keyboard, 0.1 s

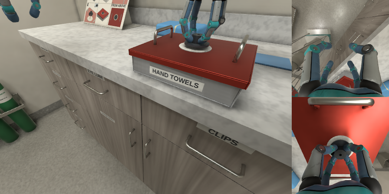R 127 79 331, 0 100 0, -99 0 -15, 23, tips 0 -19 123, 19 0 122, 0 18 123, -18 0 123. L -269 26 297, 0 100 0, -69 0 72, 60, tips 0 37 123, 37 0 123, 0 -37 123, -37 0 123. Base. Head 0 39. Camera 166, 0 63 78, 100 0 0

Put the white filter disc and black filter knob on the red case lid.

R> x15
